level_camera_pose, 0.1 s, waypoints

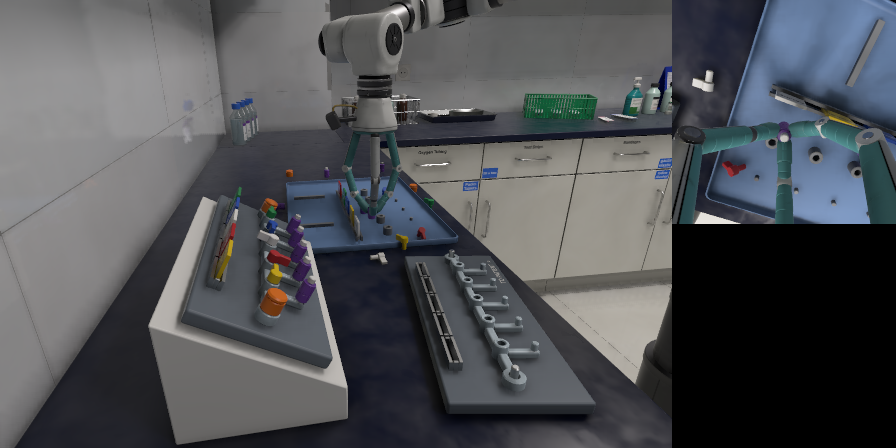R 64 269 727, 0 100 0, 2 0 100, 7, tips 0 -11 197, 9 6 198, -7 4 198. Base. Camera 326, -1 38 92, 100 2 0
R516567432500600500502500600007t500500500i500500500m500500500 B500500500

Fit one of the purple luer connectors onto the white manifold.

R518567426500600500485500599043t500528487i463478478m535478479 B500501500
